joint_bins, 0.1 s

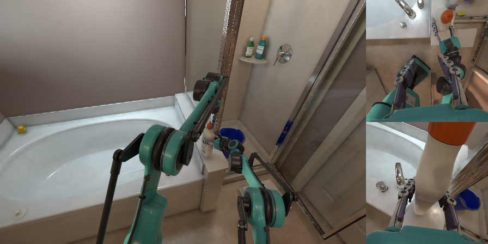R joints -23 78 121 48 48 -60, 802 304 801, 39 77 -50, 89 -45 0, 48. L joints 8 38 94 0 90 -132, 672 267 1026, 0 0 -100, 83 -56 0, 60. Torso joints 80. Camera 51 46 1597, 66 39 -64, 51 -86 0

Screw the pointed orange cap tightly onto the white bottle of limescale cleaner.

128 128 128 128 128 128 191 128 128 128 128 128 128 132 128
